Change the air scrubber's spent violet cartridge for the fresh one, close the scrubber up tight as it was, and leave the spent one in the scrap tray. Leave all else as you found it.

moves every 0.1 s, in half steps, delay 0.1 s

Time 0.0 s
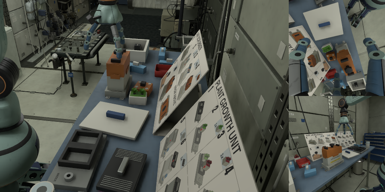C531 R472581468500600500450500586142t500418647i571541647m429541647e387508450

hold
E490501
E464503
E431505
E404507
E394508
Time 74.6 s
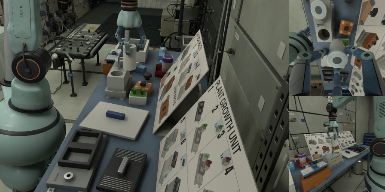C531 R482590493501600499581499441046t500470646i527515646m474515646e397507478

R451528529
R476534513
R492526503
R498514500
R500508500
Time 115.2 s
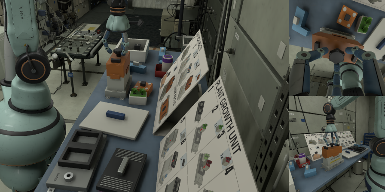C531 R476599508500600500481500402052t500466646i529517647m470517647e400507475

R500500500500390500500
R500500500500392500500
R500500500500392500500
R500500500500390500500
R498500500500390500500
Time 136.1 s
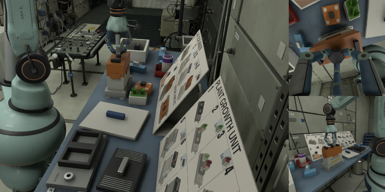C531 R476600507500600499417500444036t500473646i522512646m478513646e400507475

R500500500500462500500t500494500i507504500m494504500
R500500500500432500500t500493500i507504500m494504500
R500500500500410500500t500497500i505503500
R500500500500398500500
R500500500500392500500
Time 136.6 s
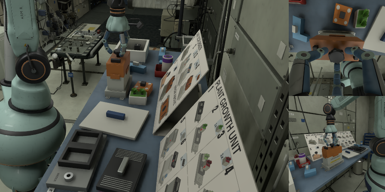C531 R476600508500600500462500408051t500466646i529517646m471517646e400507475

R500500500500390500500
R500500500500390500500
R500500500500392500500
R500500500500390500500
R500500500500390500500
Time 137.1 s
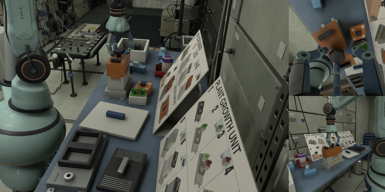C531 R476600508500600500569500427051t500466646i529517646m471517646e400507475

R500500500500392500500
R500500500500390500500
R500500500498390500500
R500500500498390500500
R502500500500392502500
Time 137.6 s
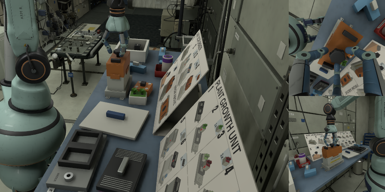C531 R476600508501600500599500512051t500466646i529517646m471517646e400507475

R502500500500392502500
R500500500500390500500
R498500500500390500500
R498500500500390500500
R500500502500390500500
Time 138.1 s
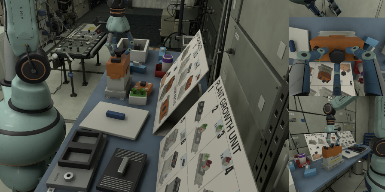C531 R476600508500600500530500596051t500466646i529517646m471517646e400507475

R500500500500392500500
R500500500500392500500
R500500500500390498500
R500500500500390498500
R500500500500404500500
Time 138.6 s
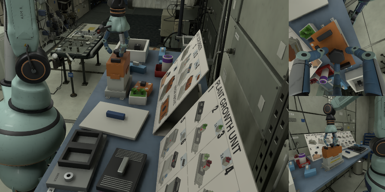C531 R476600508500600500441500580051t500466646i529517646m471517646e400507475

R500500500498422500500
R500500500500454500500
R500500500500484500500
hold
hold
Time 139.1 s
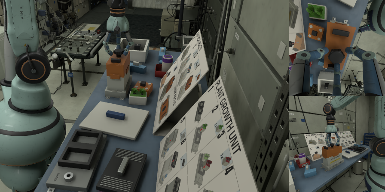C531 R476600508500600500410500544051t500466646i529517646m471517646e400507475

Rt500510500i490495500m509494500
R500500500500502500500
R500500500500506500500t500510500i490495500m509494500
R500500500500514500500t500504498i494496497m506496497
R500500500500540500500t500514493i483490490m518489490
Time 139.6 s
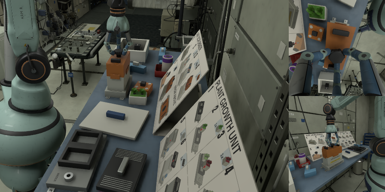C531 R476599508500600500412500547036t500474647i522513647m477513647e400507475

R500502500500568500500t500522489i474485483m527484483
R500500500500590500500t500517492i479489488m521487488
R500498500500604500500t500517492i478488488m521486487
R500498498500610500500t500520490i475487485m524484484
R500498498500610500500t500522489i472485482m527483482
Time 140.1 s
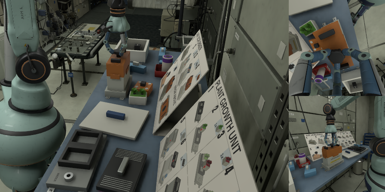C531 R476600508500600500468500595033t500475645i521512645m479513645e400507475

R500498498500610500500t500523488i471484481m529482480
R500498498500610500500
R500498498500612500500
R500498498500610500500
R498498498500610500500
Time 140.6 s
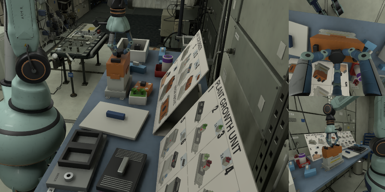C531 R476600508500600500574500568033t500476645i521512645m479513645e401507475

R498498498500610500500m528481481
R500498498500610500500
R500498498500610500500
R498498498500610500500
R498498498500610500500
